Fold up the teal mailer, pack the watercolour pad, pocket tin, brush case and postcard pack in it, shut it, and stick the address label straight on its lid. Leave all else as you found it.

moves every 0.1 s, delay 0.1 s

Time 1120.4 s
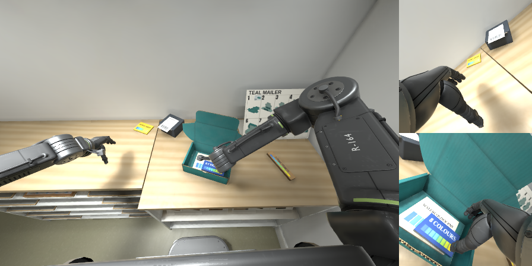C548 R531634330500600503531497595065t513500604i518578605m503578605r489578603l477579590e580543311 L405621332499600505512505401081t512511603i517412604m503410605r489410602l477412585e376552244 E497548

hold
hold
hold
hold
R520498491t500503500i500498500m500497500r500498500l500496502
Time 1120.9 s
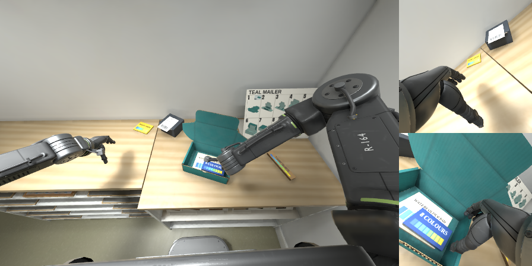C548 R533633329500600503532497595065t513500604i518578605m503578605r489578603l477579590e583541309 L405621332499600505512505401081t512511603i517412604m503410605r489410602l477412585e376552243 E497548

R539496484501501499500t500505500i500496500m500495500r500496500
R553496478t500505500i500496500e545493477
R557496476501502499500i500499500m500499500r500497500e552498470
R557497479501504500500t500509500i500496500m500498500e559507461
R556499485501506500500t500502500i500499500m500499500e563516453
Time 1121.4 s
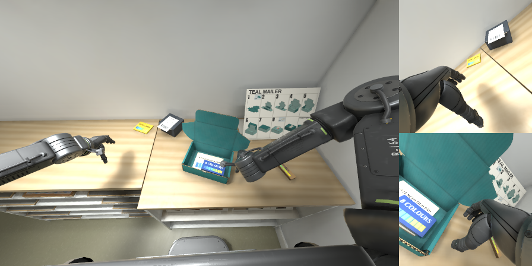C548 R551631322501600505533495594055t513506605i518574605m503574605r489574603l477575592e600540300 L404620332499600505512505401081t512511603i517412604m503410605r489410602l477412585e375552243 E497548

R556503498501510500500t500507500i500496500m500497500e559524449
R557507510500515499500t500497500i500501500m500500501e549529451
R558510519500518499500m500501500e540529455
R558510523500520499500i500501500m500501500e530527460 Le500499501
R558510523500520500500e522523466
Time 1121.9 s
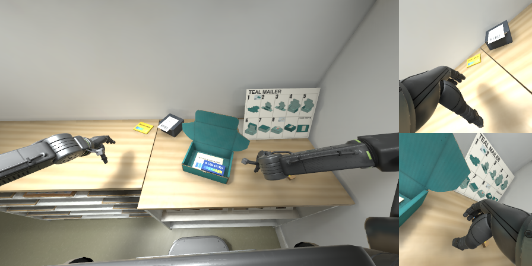C548 R576635327502600504553495584054t513507605i518573606m503573605r489574603l477575592e620550281 L404620333499600505512505401081t512511603i517412604m503410605r489410602l477412585e375552244 E497548

R557510523501520500500
R554511522501520500500
R551513522500520500500
R543516521500521501500
R537518520500521501500
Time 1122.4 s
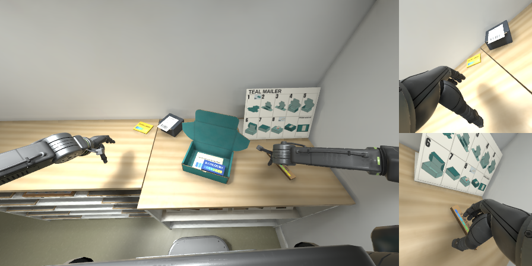C548 R596640336502600503575496566054t513506605i518573605m503573605r489574603l477575592e623554275 L404620333499600505512505401081t512511603i517412604m503410605r489410602l477412585e375552243 E497548

R531519519499521502500
R530519518499522502500
R529519518499522502500
R529521515499521502500
R520523511500514501500
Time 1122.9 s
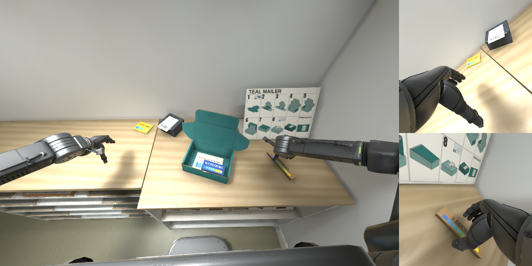C548 R608648343500600500591500541054t513506605i518573605m503573605r489574603l477575592e619558281 L404620332499600505512505401081t512511603i517412604m503410605r489410602l477412585e375552243 E497548

R511525506e486511516
R504524501
R500520499500501500500
R499515499
R500509499
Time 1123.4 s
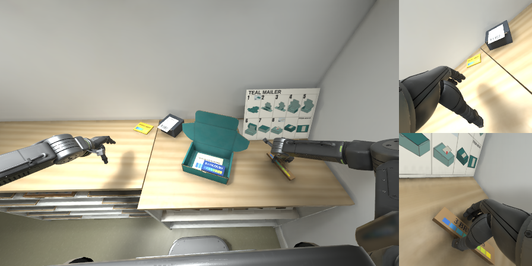C548 R610658344499600500593501538054t513506605i518573605m503573605r489574603l477575592e615563286 L404621332499600505512505401081t512511603i517412604m503410605r489410602l477412585e375552244 E497548

hold
R500502499
hold
hold
Rt500503500i500498500m500497500r500498500l500497500
Rt500505500i500495500m500495500r500496500l500495500
